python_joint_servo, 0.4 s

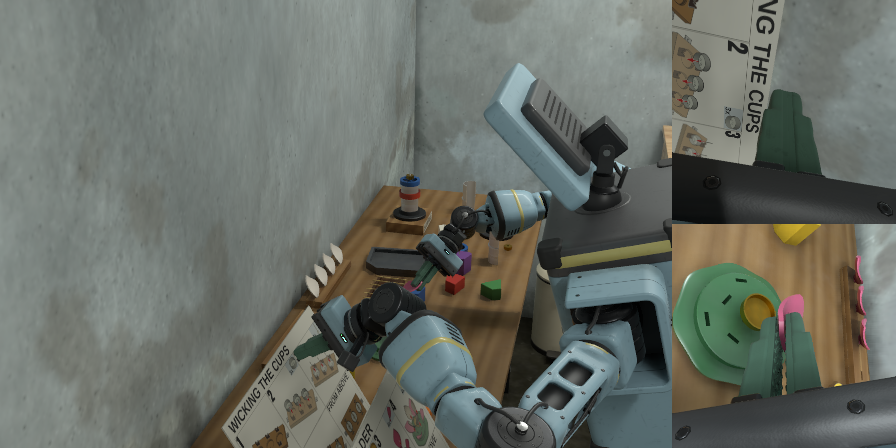R joints 41 74 -38 105 -57 41 -124, 472 -306 152, 39 75 -53, 66 17 73, 5. L joints 92 75 -63 127 -128 64 -37, 531 333 341, 82 -8 -57, 56 -4 82, 0. Torso joints 471. Base. Camera 92 1426 1096, 30 -87 -40, -95 -31 -2
right.servo_j([0.714, 1.284, -0.658, 1.839, -1.001, 0.723, -2.168])
right.gripper.move(0.005)
left.servo_j([1.603, 1.305, -1.093, 2.221, -2.231, 1.119, -0.651])
left.gripper.move(0.000)
torso.move(0.471)
base.move(0.000, 0.000, 0.000)

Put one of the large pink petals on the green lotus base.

right.servo_j([0.576, 1.278, -0.655, 1.886, -0.941, 0.740, -2.365])
right.gripper.move(0.000)
left.servo_j([1.603, 1.304, -1.093, 2.220, -2.232, 1.121, -0.651])
